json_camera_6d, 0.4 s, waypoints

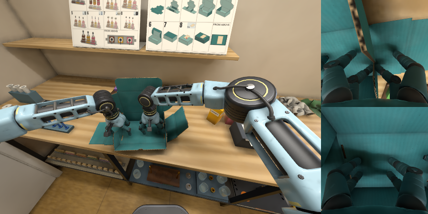R -47 121 576, 0 73 68, -100 2 -2, 58, tips 18 -37 131, 19 37 131, -19 37 131, -19 -37 131. L -205 120 568, 2 63 77, -99 -8 8, 78, tips 19 47 131, 19 -47 131, -19 -6 130, -19 7 131. Base. Head 0 43. Camera 498, 0 -73 -68
{"right": {"position": [-0.047, 0.121, 0.576], "rotation": [0.028, 0.682, -0.731, -1.000, 0.017, -0.022], "gripper": 0.058, "thumb": [0.018, -0.037, 0.131], "index": [0.019, 0.037, 0.131], "middle": [-0.019, 0.037, 0.131], "ring": [-0.019, -0.037, 0.131]}, "left": {"position": [-0.205, 0.120, 0.568], "rotation": [-0.112, 0.769, -0.629, -0.994, -0.075, 0.085], "gripper": 0.078, "thumb": [0.019, 0.047, 0.131], "index": [0.019, -0.047, 0.131], "middle": [-0.019, -0.006, 0.130], "ring": [-0.019, 0.007, 0.131]}, "base": [0.000, 0.000, 0.000], "head": [-0.002, 0.750]}

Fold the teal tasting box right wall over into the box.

{"right": {"position": [-0.047, 0.131, 0.585], "rotation": [0.029, 0.679, -0.734, -1.000, 0.018, -0.024], "gripper": 0.062, "thumb": [0.018, -0.040, 0.132], "index": [0.019, 0.039, 0.132], "middle": [-0.019, 0.037, 0.131], "ring": [-0.019, -0.034, 0.131]}, "left": {"position": [-0.205, 0.130, 0.577], "rotation": [-0.113, 0.762, -0.638, -0.993, -0.075, 0.085], "gripper": 0.078, "thumb": [0.019, 0.047, 0.131], "index": [0.019, -0.047, 0.132], "middle": [-0.019, 0.002, 0.127], "ring": [-0.019, -0.002, 0.128]}, "base": [0.000, 0.000, 0.000], "head": [-0.003, 0.750]}
